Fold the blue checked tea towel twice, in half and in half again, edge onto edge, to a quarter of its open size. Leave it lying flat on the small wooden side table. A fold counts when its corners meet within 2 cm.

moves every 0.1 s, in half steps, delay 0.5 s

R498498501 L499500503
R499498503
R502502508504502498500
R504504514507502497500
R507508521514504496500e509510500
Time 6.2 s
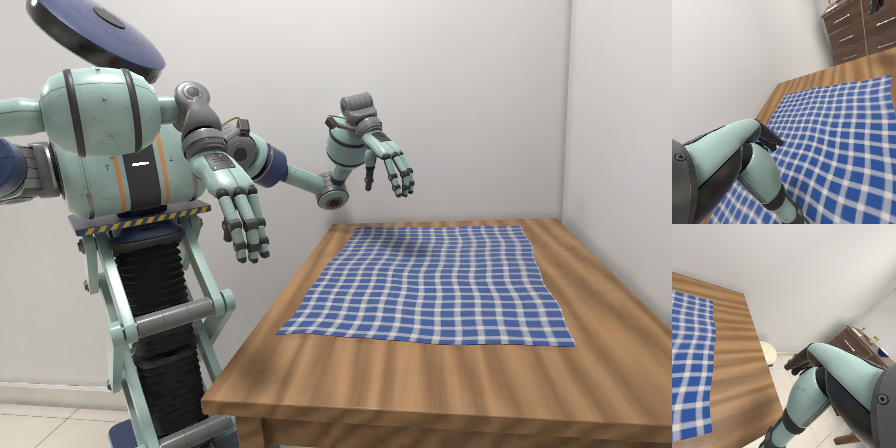C513 R464541413499600500555500417096t515488623i521606624m504606625r487607622e373491403 L528545519501600500444500583096t515512623i521394624m504394625r487393622e493556592

R511512528520508495500e512508503
R514514535525510493500e512510503 L497498503
R519514542531512490500e514514502
R522512547537516490500e517514503
R524514553541520490500e520516504
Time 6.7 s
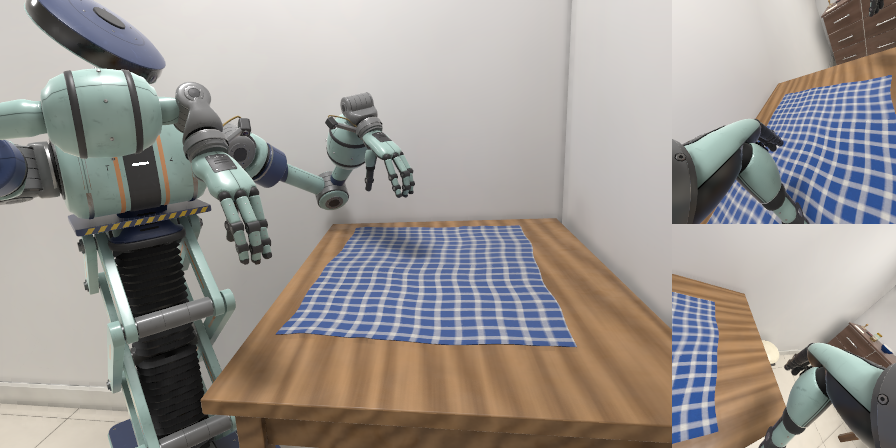C513 R465542414501600504554503416096t515488623i521606624m504606625r487607622e373491403 L528545519501600500444500583096t515512623i521394624m504394625r487393622e493556592

R528512560548524489500e520518504
R533506566553528491500e522520505
R535502567558534491500e522520505
R538496568562538491500e525522506
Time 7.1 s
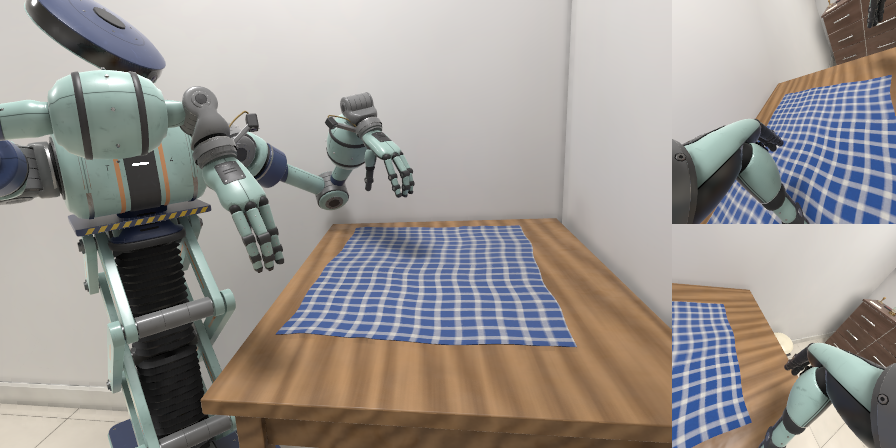C513 R469545423507597524548518414096t515488623i521606624m504606625r487607622e375491404 L528545519501600500444500583096t515512623i521394624m504394625r487393622e493556592

R542488567566542494500e526520508
R547480564570546499500e527520510
R551472558575550501500e527520510
R555468552579554503500e528528509
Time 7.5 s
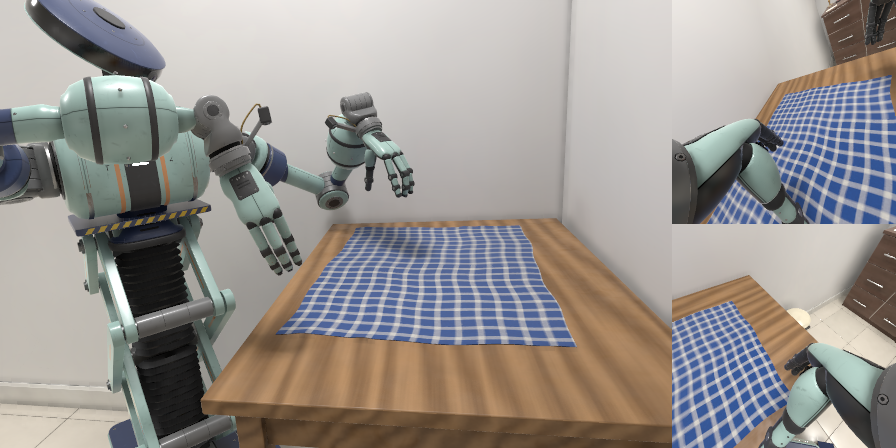C513 R477547437521581555532547418096t515488623i521606624m504606625r487607622e378492405 L528545519501600500444500583096t515512623i521394624m504394625r487393622e493556592

R557462542580556507500e527526510
R559458532584558510500e527528510
R562454520587560513500e527532510
R563454508590560514500e527536510
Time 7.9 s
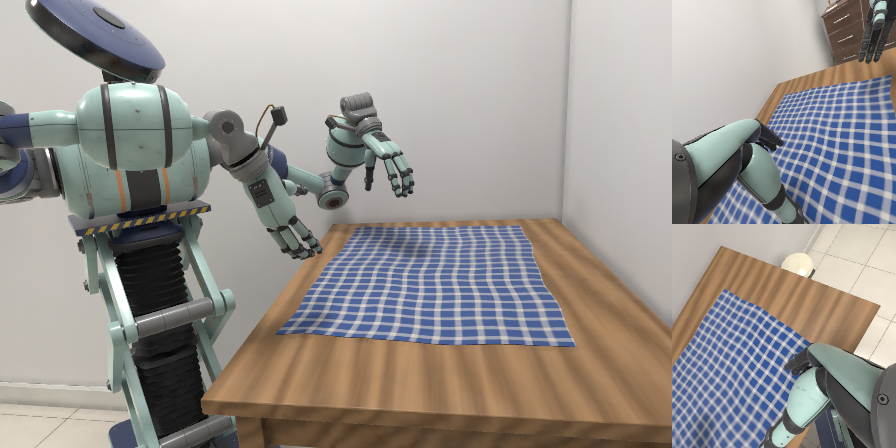C513 R487543452546546576510583445096t515488623i521606624m504606625r487607622e383494407 L528545519501600500444500583096t515512623i521394624m504394625r487393622e493556592

R560458497591558515500e525532511
R557462485592558517500e525534511
R554468473594558518500e524542509
R550476466594556518500e522542510
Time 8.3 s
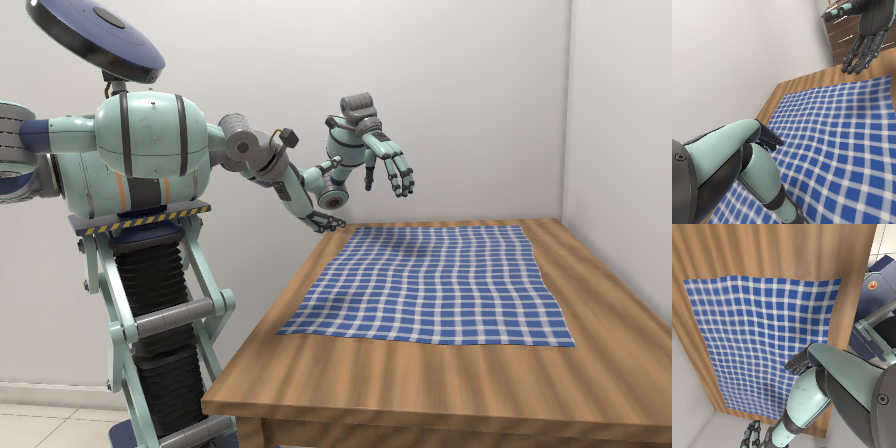C513 R500534460573509568492600495096t515488623i521606624m504606625r487607622e387495409 L528545519501600500444500583096t515512623i521394624m504394625r487393622e493556592

R545486455594556518500e523536511
R537500452592556519500
R528512450588554519500
R519524451586554520500
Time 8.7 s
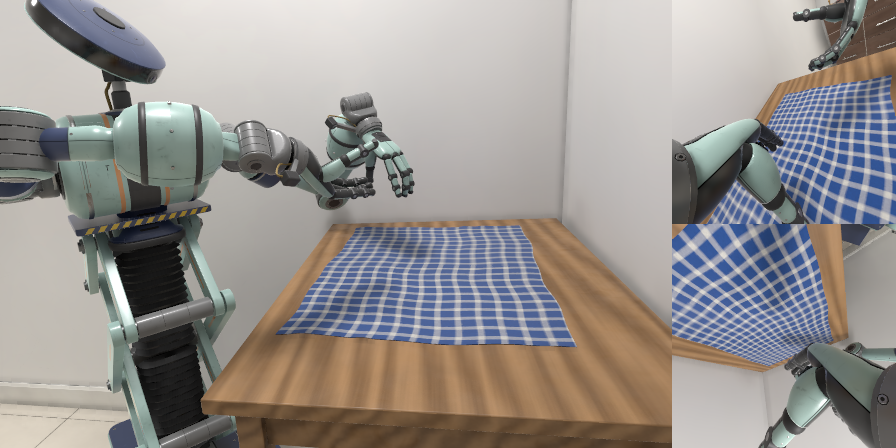C513 R517524456597487519496571570096t515488623i521606624m504606625r487607622e392498412 L528545519501600500444500583096t515512623i521394624m504394625r487393622e493556592

R513536452584552519500
R505548458580550520500
R497556464576550522500
R490558474570548523500e518518516
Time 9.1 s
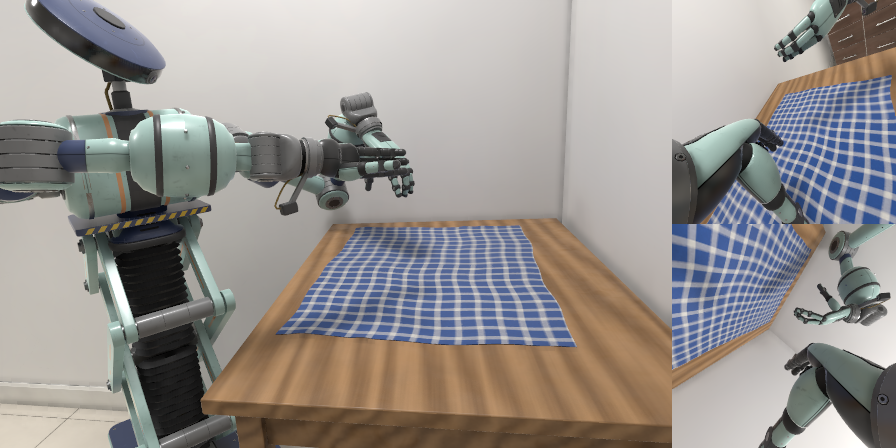C513 R527523444596507472527511596096t515488623i521606624m504606625r487607622e396503414 L528545519501600500444500583096t515512623i521394624m504394625r487393622e493556592

R485564481565546523500e518516516
R480562490558542522500e517520514
R476558496554540521500e515516513 Le505484502
R472558502549538521500e515516513
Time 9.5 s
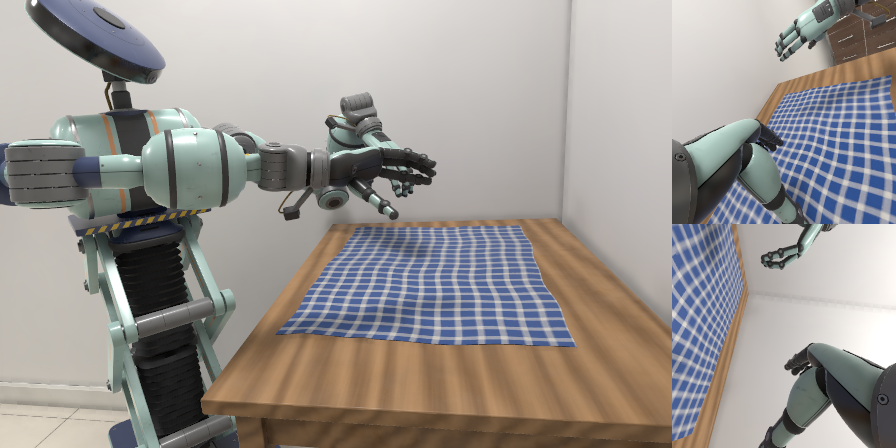C513 R529534433576546454563465569096t515488623i521606624m504606625r487607622e398509416 L528545519501600500444500583096t515512623i521394624m504394625r487393622e493556592

R473554508543534522500e515518513
R473546513538530520500e512512512
R473540513533526518500e514512511
R476530511526522514500
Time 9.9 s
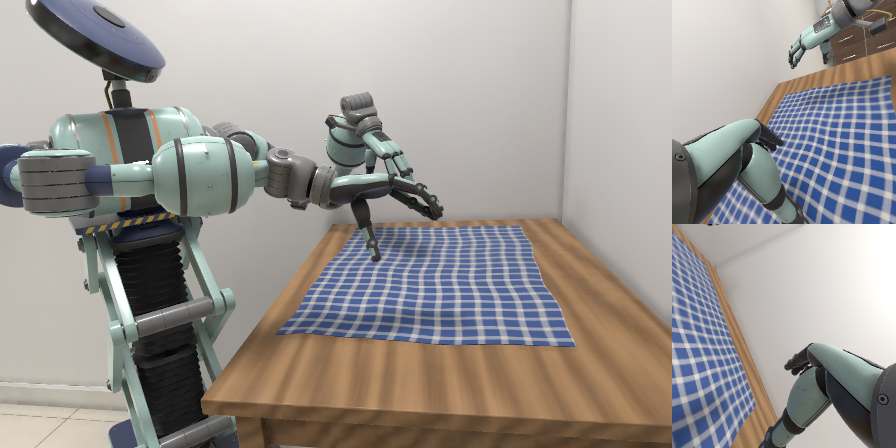C513 R525549429550579463587456522096t515488623i521606624m504606625r487607622e401512417 L528544519501600500444500583096t515512623i521394624m504394625r487393622e492556592

R479528512522518514500
R484520512517514512500
R485514511512510508500
R490508507506506504500
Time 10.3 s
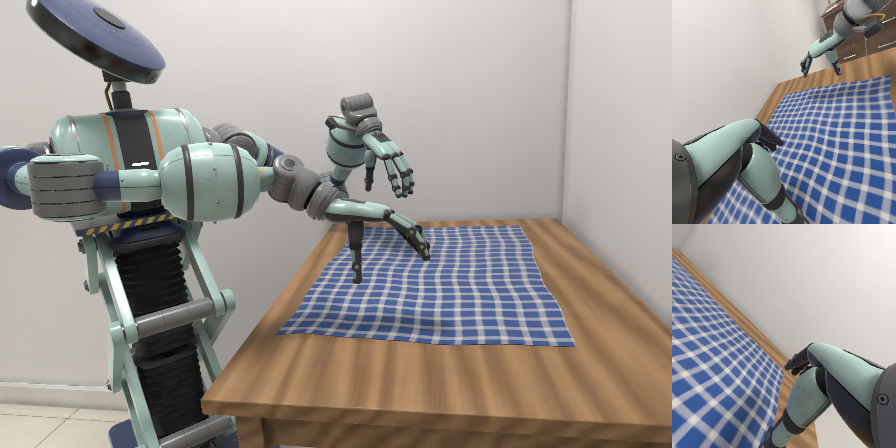C513 R519561431529594481594469487096t515488623i521606624m504606625r487607622e402514419 L528545519501600500444500583096t515512623i521394624m504394625r487393622e492556592

hold
hold
hold
hold
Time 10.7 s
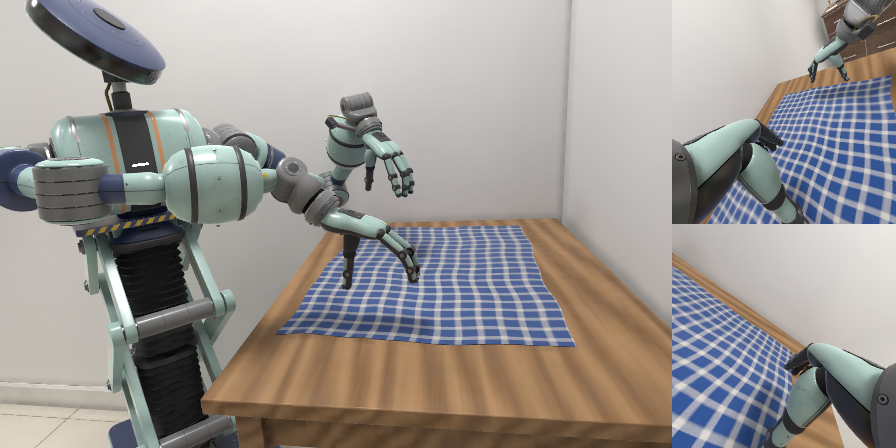C513 R515567433518598493594481471096t515488623i521606624m504606625r487607622e403516420 L528545519501600500444500583096t515512623i521394624m504394625r487393622e493556592

R495496504
hold
R495496503
hold
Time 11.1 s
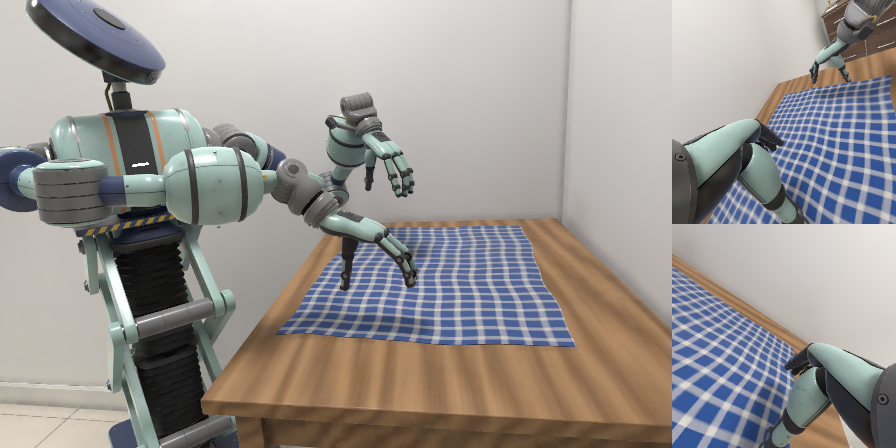C513 R514567433517598495593482469096t515488623i521606624m504606625r487607622e403517420 L528545519501600500444500583096t515512623i521394624m504394625r487393622e493556592

hold
hold
R497516503t500502501i500498501m500497500r500497500
R497534503t500506501i500494501m500494500r500494500e509540509
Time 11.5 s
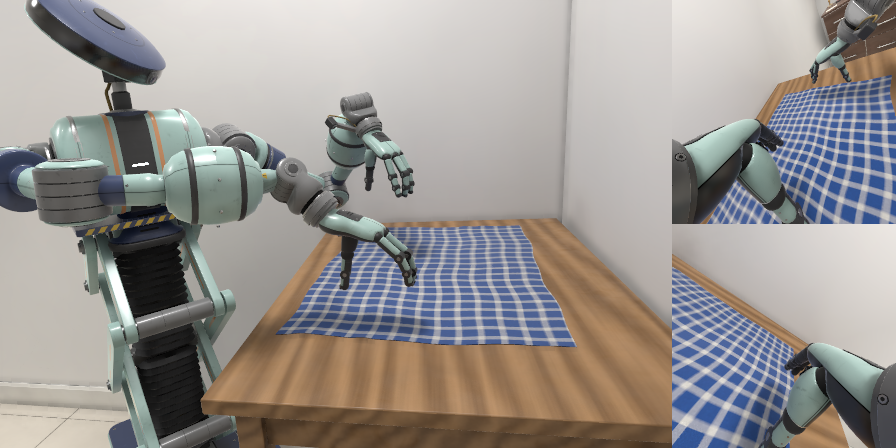C513 R514567434517598494593482469096t515488623i521606624m504606625r487607622e403517420 L528545519501600500444500583096t515512623i521394624m504394625r487393622e493556592

R497542503501500502500t500509501i500491501m500491500r500491500e505550511
R496540502t500510500i500490500m500490500r500490500e505542511
R497530503t500510500i500490500m500489500r500489500e507524510
R497522503t500510500i500490500m500489500r500489500e504522509
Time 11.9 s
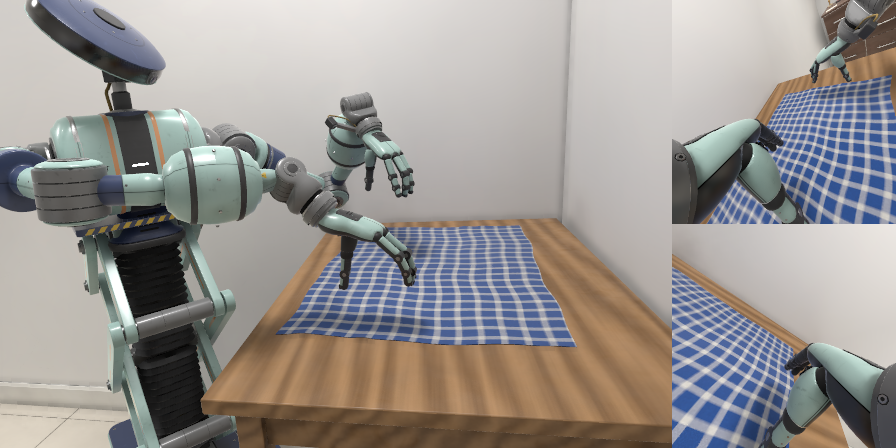C513 R514567434517598494593482469096t515488623i521606624m504606625r487607622e403516420 L528545519501600500444500583096t515512623i521394624m504394625r487393622e493556592

Rt500511500i500490500m500489500r500490500e506516508
R496502502t500511500i500490500m500489500r500490500
Rt500512500i500489500m500489500r500489500
R497498503t500503500i500498500m500499500r500494500
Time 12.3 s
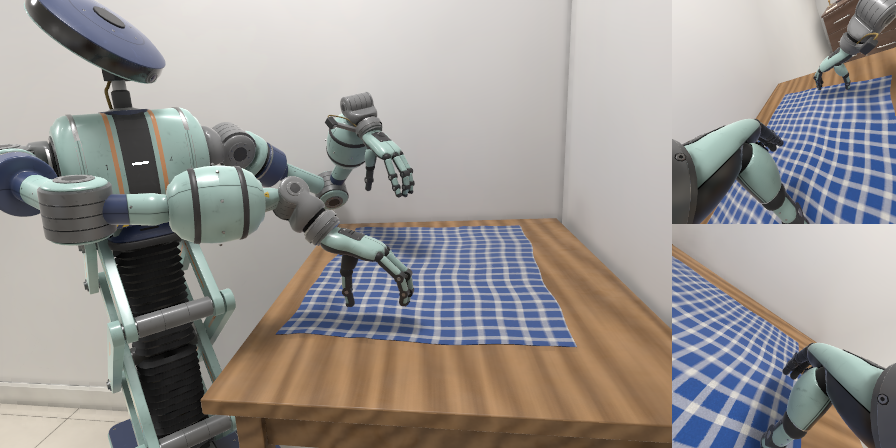C513 R514575434516599495594483469084t515497624i521596625m504597625r488597622e403523421 L528545519501600500444500583096t515512623i521394624m504394625r487393622e492556592

Rt501515498i500492499m500496499r500495500
R497500503t500499500i500498500m500497500r500499500
R497510503t500501500i500496500m500495500r500498500
R499516503t500506500i500496500m500498500
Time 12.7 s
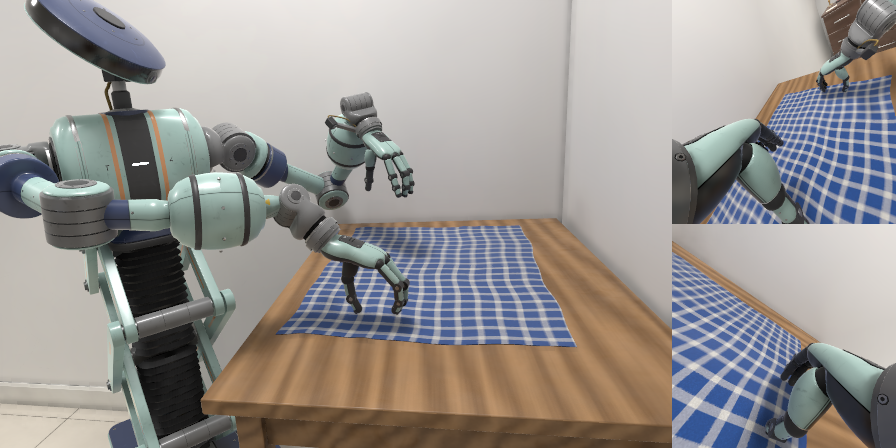C513 R514578434516599495594483469054t515512624i521581625m504581625r488582622e403525421 L528545519501600500444500583096t515512623i521394624m504394625r487393622e492556592

R499514503t500499500i500500501
R496506502t500499500i500501500
R496502502
R496502502
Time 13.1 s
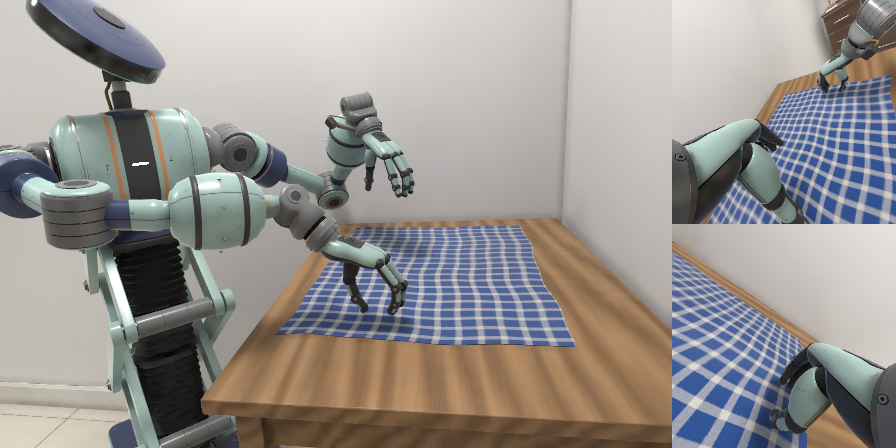C513 R514578434516599495594483469040t516520624i521575625m504576625r488576622e403525421 L528545519501600500444500583096t515512623i521394624m504394625r487393622e492556592

R497504503
R495504503
R485502505500502500500t499499501
R473504508500504500500
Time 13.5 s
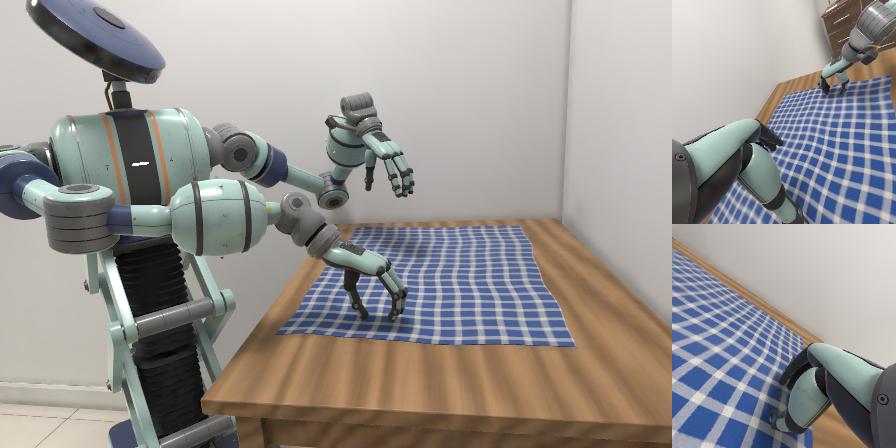C513 R514581434516599495594483469039t515520624i521574626m504575625r488575622e403527421 L528545519501600500444500583096t515512623i521394624m504394625r487393622e493556592

R462504509500504500500
R454506510500506500500t500495501
R450508512500506500500t500494501
R453510513498506501500t500493501
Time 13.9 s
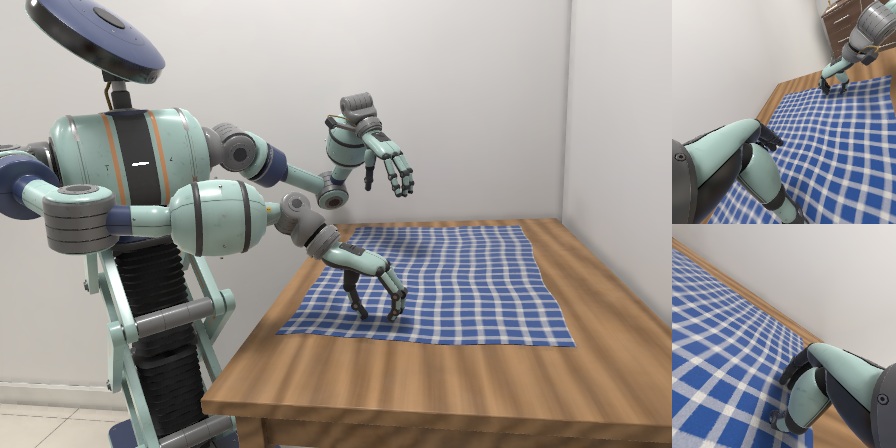C513 R513581434516599495594483469038t515521624i521574625m504575625r488575622e403527421 L528545519501600500444500583096t515512623i521394624m504394625r487393622e492556592

R460510509t499492501
R470510507501502502500t499490501
R483510506501502502500t499489501
Rt499488501
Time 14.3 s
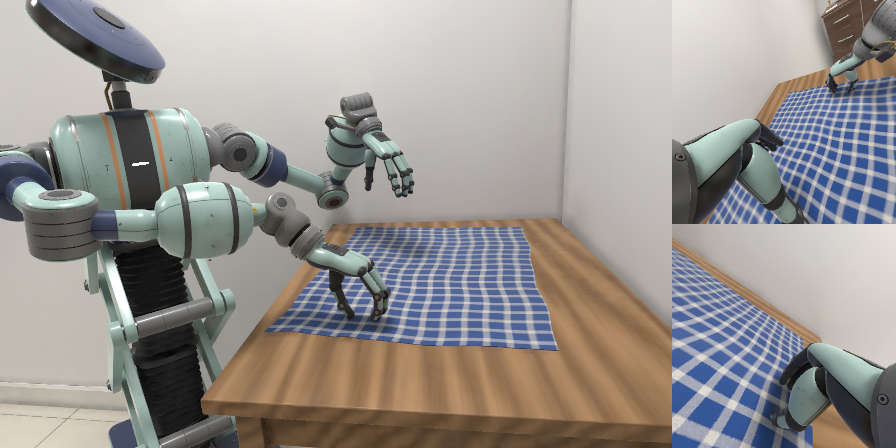C513 R506581435517598494592483465036t515524624i521574625m504575625r488575622e399528417 L527545519501600500444500583096t515512623i521394624m504394625r487393622e492556592

Rt499488501
Rt499487501
L498496501
R495500503t499487501e501500502 L498488501e512478497
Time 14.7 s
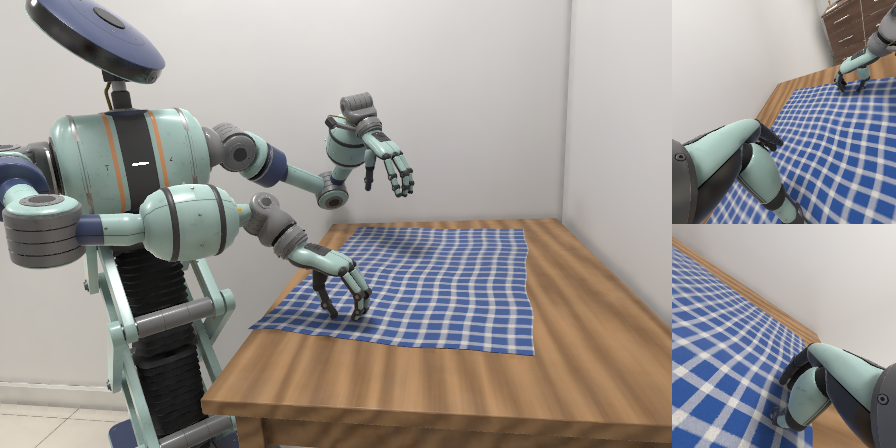C513 R499582437516598494591482463035t515525624i521574625m504575625r488575622e394529413 L527545519501600500444500583096t515512623i521394624m504394625r487393622e492556592

R495486503e499486503 L501476502e510464498
R496468502t500491500e501472502 L501460502e510450498
R498452501t501503500e501460502 L497450503e512440497
R498444501t501508499e501456502 L497446503e514438498
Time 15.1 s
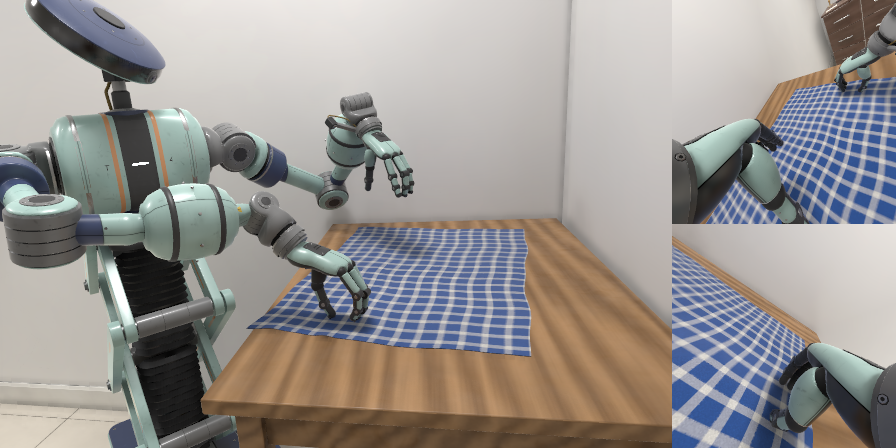C513 R499581437516599494591483463037t515522624i521574625m504575625r488575622e394529413 L527545519501600500444500583096t515512623i521394624m504394625r487393622e492556592

R497452503t501509499e501462502 L497452503e513442499
R497460503e502466504 L498458501e510448498
R498460501e502466504 L498460501e508446498
R498456501e502462504 L499456503e508444498
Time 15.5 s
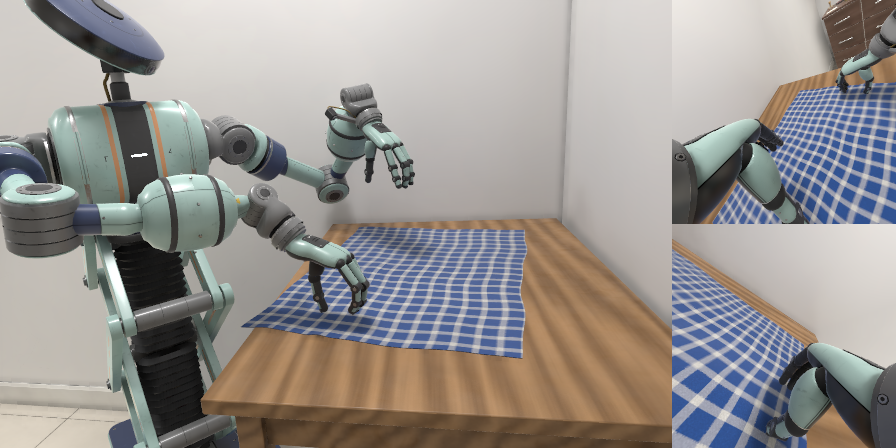C513 R499577437515599494591483463050t514510625i521574625m504575625r488575622e394525413 L528538519501600500444500583096t515512623i521394624m504394625r487393622e493551592

R497452503e502460504 L497452503e511442499
R497456503e503462503 L497456503e511444499
R499462503e503466503 L499462503e509448500
R499470503e502470504 L499470503e504454500
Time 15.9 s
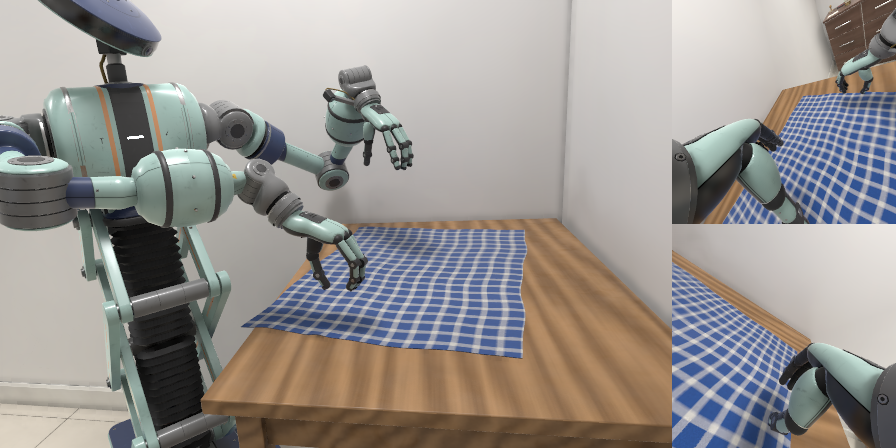C513 R499567437516599494591483463041t515519624i521574625m504575625r488575622e394515413 L528528519501600500444500583096t515512623i521394624m504394625r487393622e494541591

R499480503e502482504 L499482503e502466499
R496494502
hold
hold
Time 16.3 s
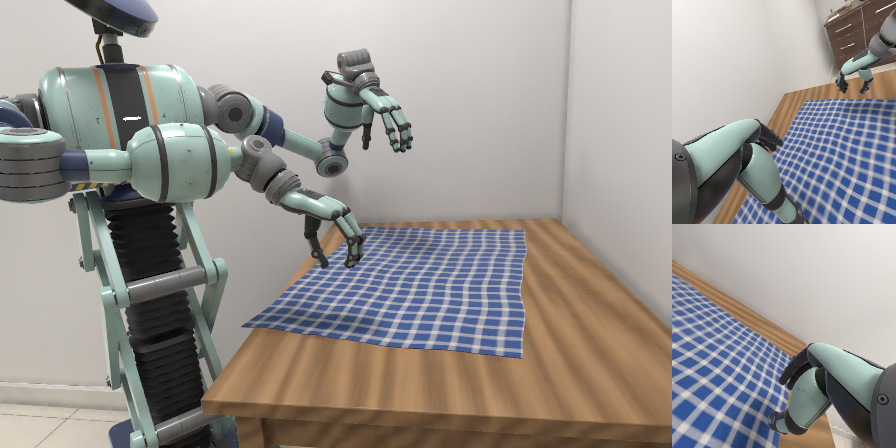C513 R499557437516599493591483463040t515519624i521574625m504575625r488575622e394505413 L527519519501600500444500583096t515512623i521394624m504394625r487393622e494532592

hold
R499494503 L500498504
R503490501 L509510511500496500500t500497501i500503501m500504500r500504500e501486513
R507484501 L524526518500492500500t500493501i500507501m500507500r500507500e490488522
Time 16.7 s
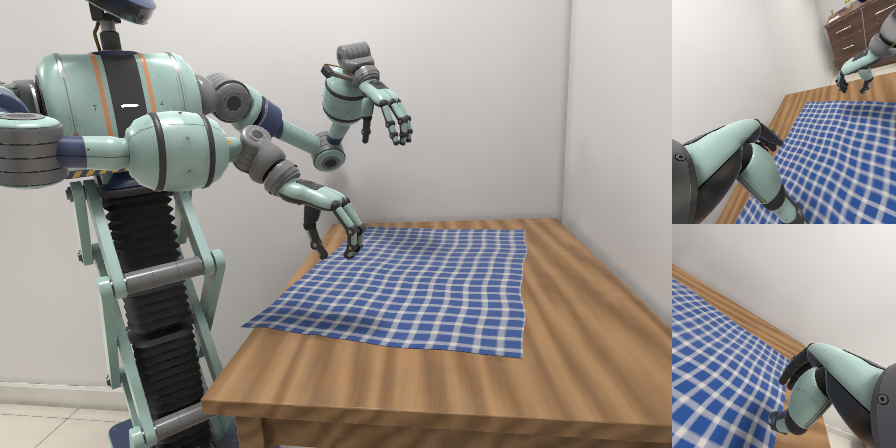C513 R498554437516599494591483463040t515519624i521574625m504575625r488575622e394500413 L528516519501600500444500583096t515512623i521394624m504394625r487393622e492527592

R511490499501498502500 L536542525500490500500t500490501i500510501m500510500r500510500e482502519
R512498497502498504500e510514513 L546554532498486501500t500489500i500510500m500511500r500510500e479514512
R511506491503498505500e511526515 L553564539498484501500t500490500i500510500m500511500r500511500
R512510488503498505500e514520516 L557570547499482498500t500490500i500510500m500511500r500511500
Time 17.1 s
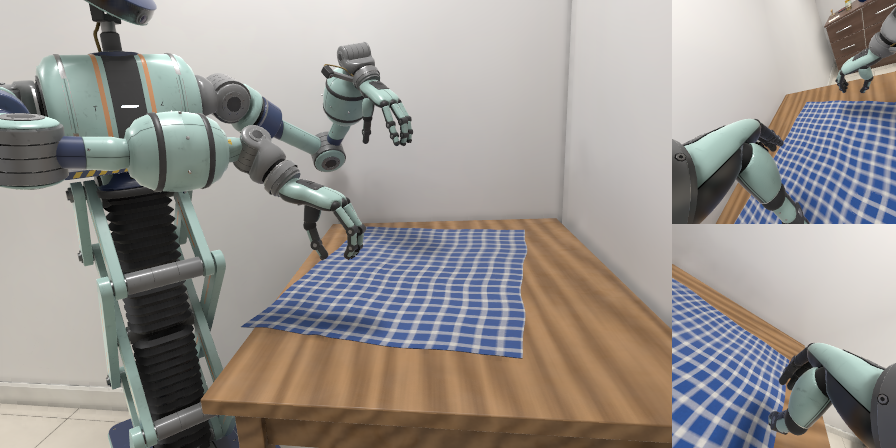C513 R499554437516599494591483463040t515519624i521574625m504575625r488575622e394500413 L528516519501600500444500583096t515512623i521394624m504394625r487393622e492528592

R516510486502498504500e516512517 L555572552499482498500t500489500i500510500m500511500r500511500
R516512486502500504500 L552570555500482500500t500489500i500511500m500511500r500511500
R517516484501500506500 L550570561500480500500t500489500i500511500m500511500r500511500
R518520481501498506500 L548570562499480498500t500496500i500502500m500501500r500505500
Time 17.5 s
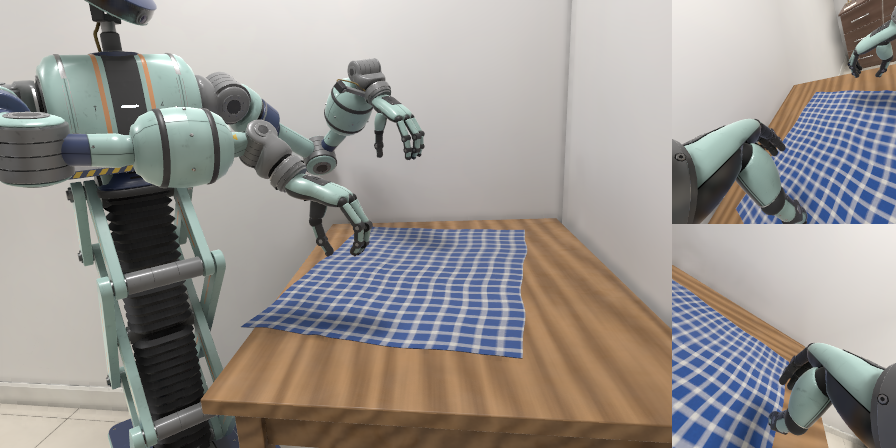C513 R501553436514599495592485464040t515519624i521574625m504575625r488575622e396500414 L537527525500600500437500577078t515500624i521407625m504406625r488405622e486530596

R517524479502498504500 L544570563499478498500t501483498i500509499m500504499r500504500
R517528479502498504500 L541570565500478500500t500501500i500502500m500502500
R514534478503498505500 L536570565500478500500t499500500i500502500
R512542479503498507500 L533570566502476499500
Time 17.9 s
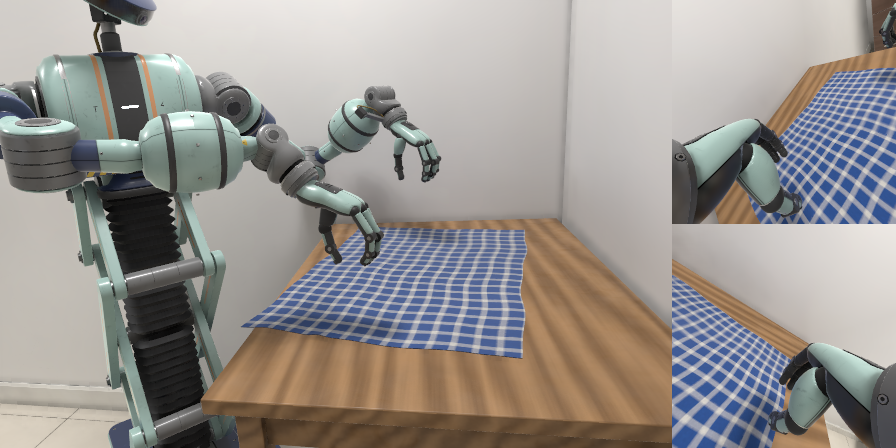C513 R505556432510599496593489464040t515519624i521574625m504575625r488575622e398502417 L549543537500600500427500568052t515487624i521420626m504420625r488420622e477537598

R510544482503498505500 L523564555502476499500m500501500
R507544486502498504500 L516556545500478500500
R503538492502498504500 L509544533499482498500
R498532496500498504500 L502534523499486498500
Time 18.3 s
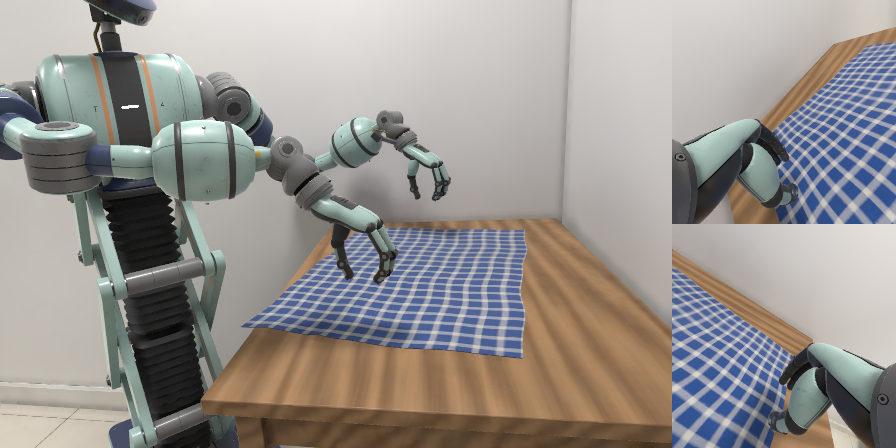C513 R510562427506600498594494466040t515519624i521574625m504575625r488575622e401504421 L559558551500600499416500555037t515478624i521427625m504425625r488425622e471542598

R496518500 L499518512500492500500
R493504503500500500500
R493496503
hold
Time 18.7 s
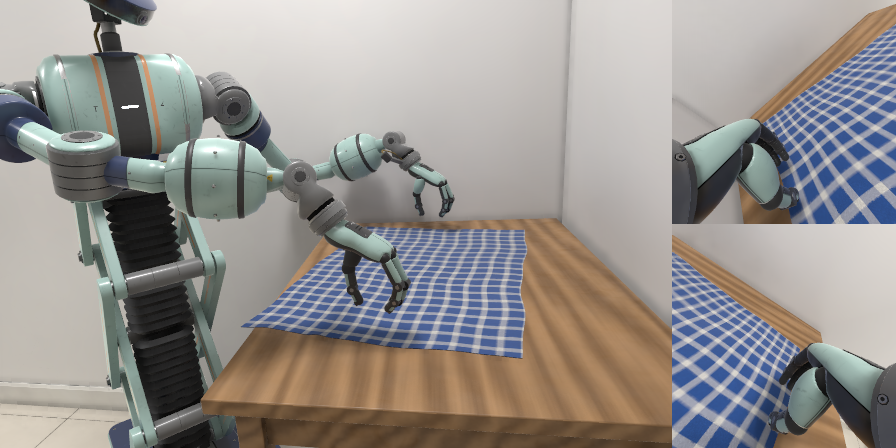C513 R513572422501600500594499467040t515519624i521574625m504575625r488575622e406508428 L564572562500600500408500540040t515481624i521426625m504426625r488425622e466546597

hold
hold
L499498503
R495494504 L497498503
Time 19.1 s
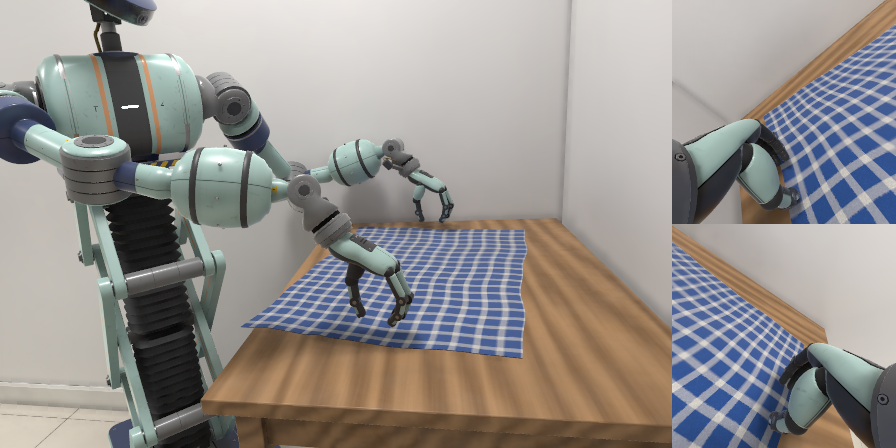C513 R513576422500600500595500468040t515519624i521574625m504575625r488575622e408511431 L564576564500600500406500535040t515481624i521426625m504426625r488425622e464547596

L497498503
R494496505
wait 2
R487502500 L504502498
R474512496500504500500 L515512493500504500500
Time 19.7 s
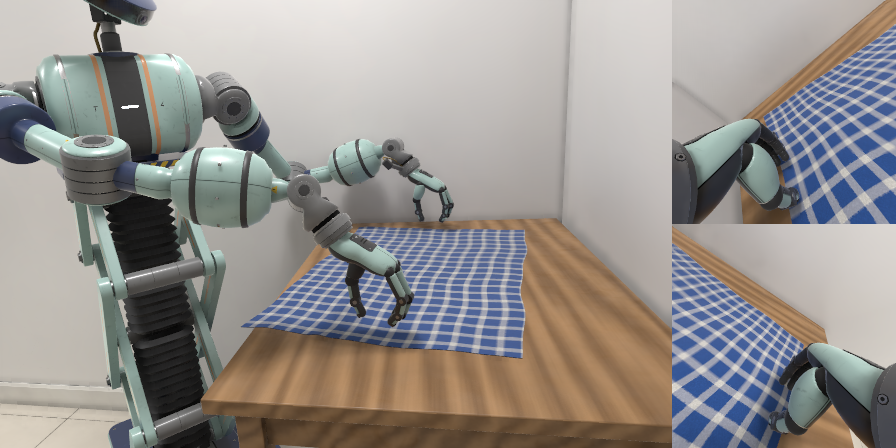C513 R513576422500600500595500467040t515519624i521574625m504575625r488575622e408510432 L564575564500600500406500535040t515481624i521426625m504426625r488425622e464547596

R474518496 L516518491
R482518499 L506520495
R490518502 L500522500
R494518505 L499522503
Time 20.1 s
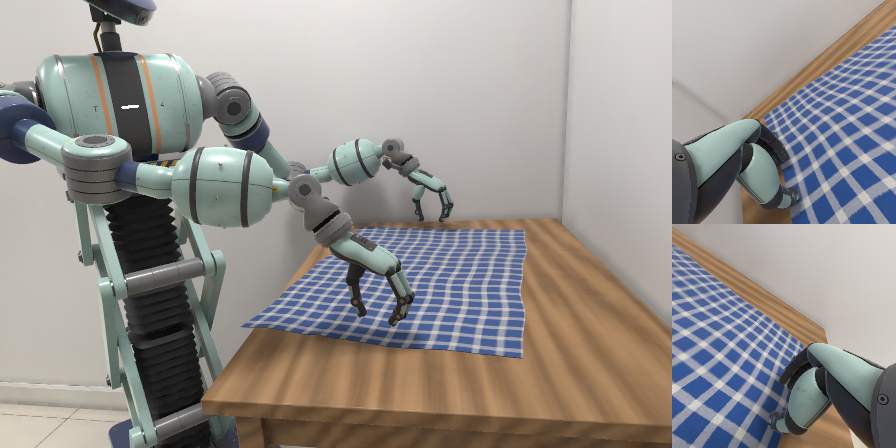C513 R514576422500600500595500467040t515519624i521574625m504575625r488575622e408510432 L563575564500600500406500535040t515481624i521426625m504426625r488425622e464547596

R494516507 L499518503
R493514503 L498514501
R491512504t500505500i500498500m500500501r500497500 L498512501
R491510504t501512498i500493499m500497500r500494500 L498514501t501500500
